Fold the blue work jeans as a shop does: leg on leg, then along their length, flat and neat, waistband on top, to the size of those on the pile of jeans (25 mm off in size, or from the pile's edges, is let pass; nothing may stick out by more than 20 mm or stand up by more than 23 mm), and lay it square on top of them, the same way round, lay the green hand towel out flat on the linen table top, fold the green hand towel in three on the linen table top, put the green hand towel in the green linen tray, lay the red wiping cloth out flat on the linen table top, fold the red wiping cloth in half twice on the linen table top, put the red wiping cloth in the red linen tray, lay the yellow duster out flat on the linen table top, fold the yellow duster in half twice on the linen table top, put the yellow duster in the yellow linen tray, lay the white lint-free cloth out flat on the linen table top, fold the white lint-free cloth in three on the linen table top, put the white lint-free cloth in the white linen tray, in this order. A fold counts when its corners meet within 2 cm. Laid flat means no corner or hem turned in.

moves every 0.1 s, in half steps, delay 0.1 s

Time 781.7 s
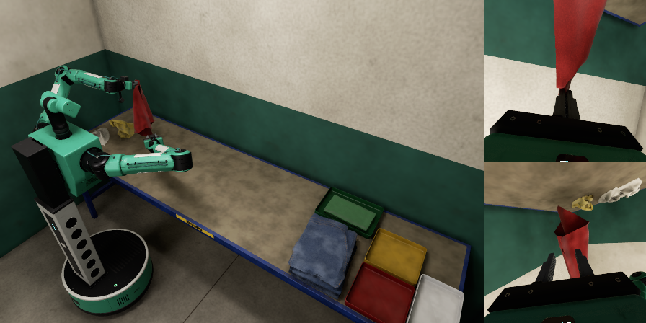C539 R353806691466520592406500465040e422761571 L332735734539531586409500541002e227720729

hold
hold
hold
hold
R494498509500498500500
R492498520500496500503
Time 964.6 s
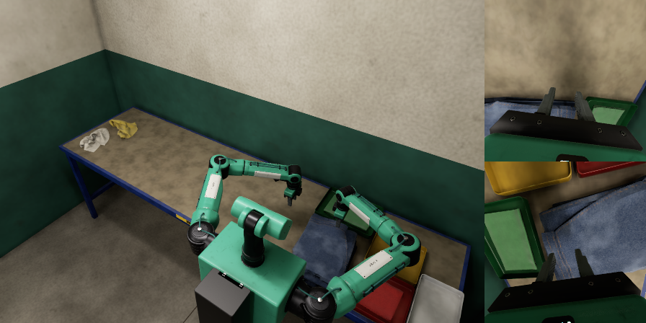C539 R621826526506599508445510417040e643756437 L565827563506599508555490583040e466759558

B503572501
B503571501
B503569500
B503566501
B502564501
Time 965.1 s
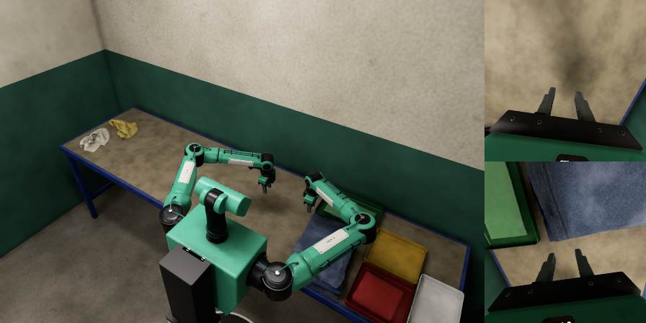C539 R586826553506599508445510417040e612756461 L530827590506600508555490583040e435759581

B502560501
B502557501
B502554501
B502549500
B502544500
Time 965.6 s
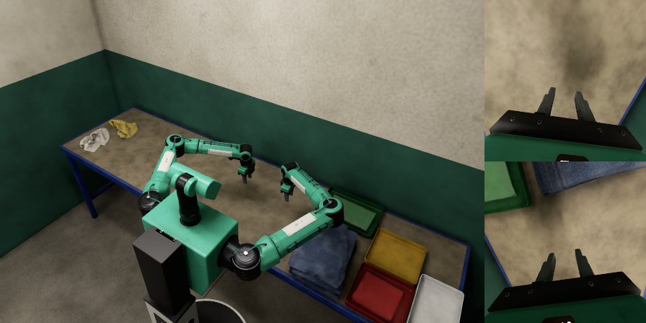C539 R559826573506599508446510417040e586756480 L503827609506599508555490583040e408759600

B502540500
B502535501
B502530501
B501524500
B500518500
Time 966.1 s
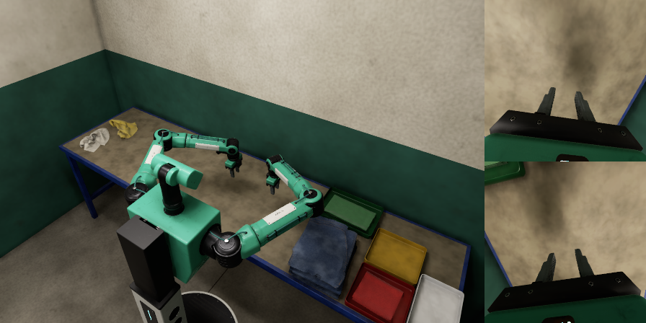C539 R542826586506599508446510417040e569756493 L486827622506600508554490583040e391759613

B500513500
B500507500
B500503500
B501504500
B501510500
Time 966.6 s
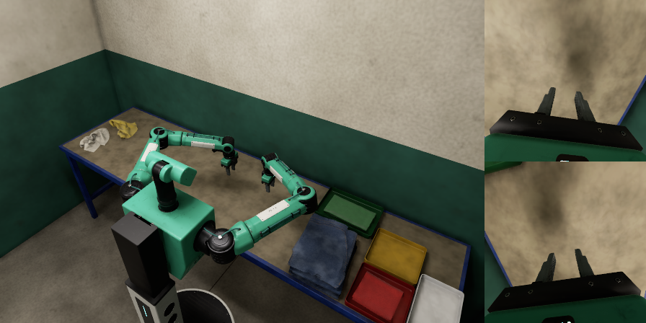C539 R538826589506599508446510417040e564756497 L482827625506599508554490583040e386759616

B501516500
B501522500
B501528500
B501533500
B501537501
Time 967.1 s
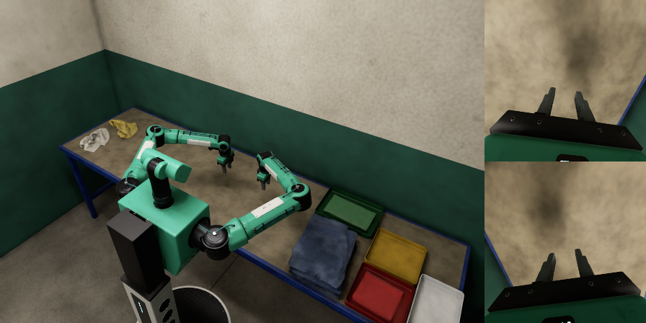C539 R530826595506599508446510417040e557756503 L474827631505599508554490583040e378759622

B502543501
B502548500
B502552500
B502555501
B503559501
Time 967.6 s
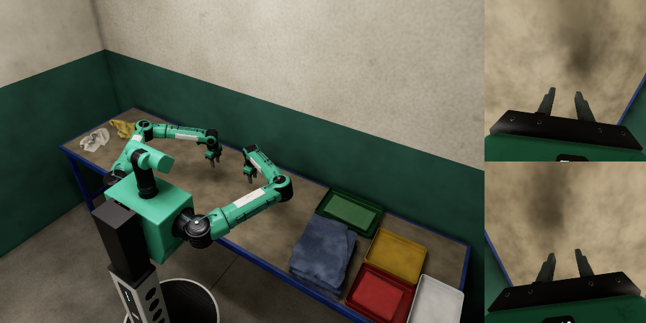C539 R511826609506599508446510417040e537756517 L455827645505600508554490583040e359759636

B503563501
B503566501
B503568501
B503571500
B503572500
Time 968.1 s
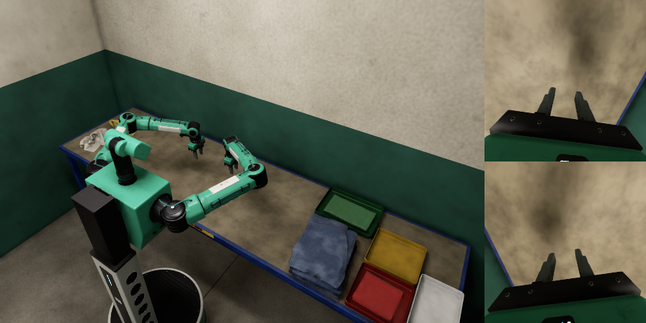C539 R483826630506599508446510416040e510756538 L427827666505600508554490584040e331759657

B503573501
B503574501
B503575501
B503574501
B503573501
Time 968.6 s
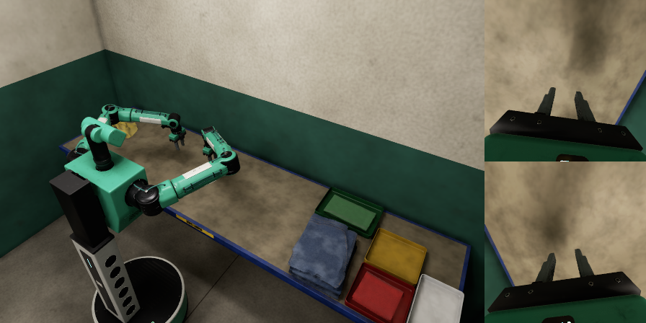C539 R450826654506599508446510416040e478756562 L394827690505599508554490584040e298759680

B503572501
B503571501
B503569500
B503566501
B503565501
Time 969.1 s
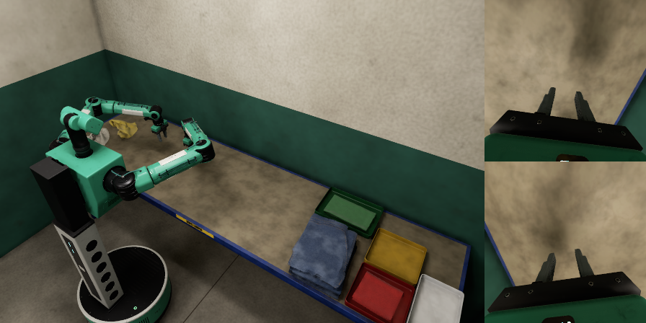C539 R418826677506599508447510416040e446756585 L362827713506600508554490584040e267759703

B502562501
B502557500
B502554500
B502549501
B502544501
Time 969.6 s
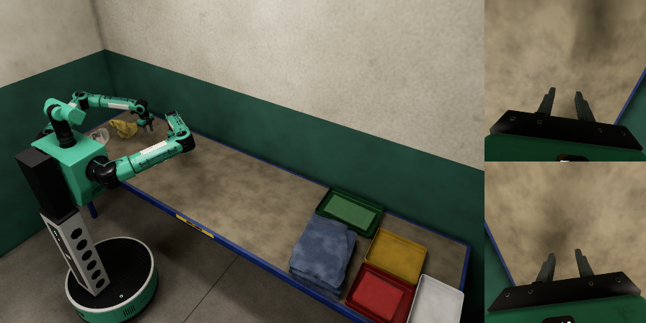C539 R392826697506599508447510416040e420756605 L335827732506599508553490584040e240759722

B502540500
B502535500
B501529501
B501524501
B501518500
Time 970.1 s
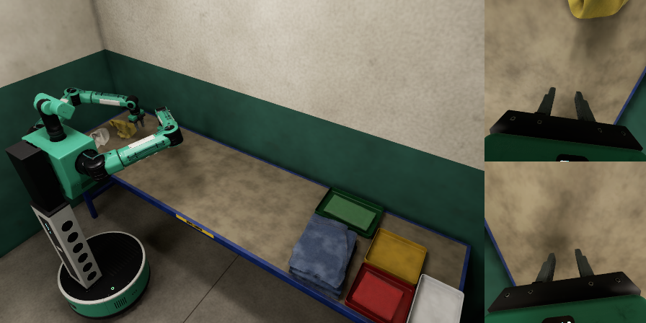C539 R375826709506599508447510416040e403756617 L318827745506600508553490584040e223759734

B501513500
B500507500
hold
hold
R506496484506502506500 L491500501500496500500
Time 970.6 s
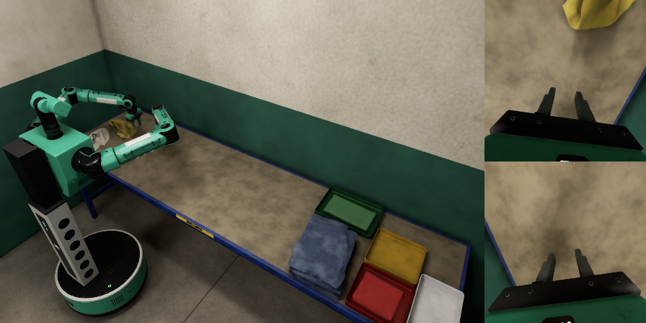C539 R370826713506599508447510416040e398756621 L313827748506600508553490584040e218759738

R509494470512504514500 L479504509498494501500
R513490458516506521500 L470504513498490501500
R516488451520508523500 L465504516498488501500
R518486447521508525500 L463506517498488501500
R518486447522508526503 L462508518498488501505
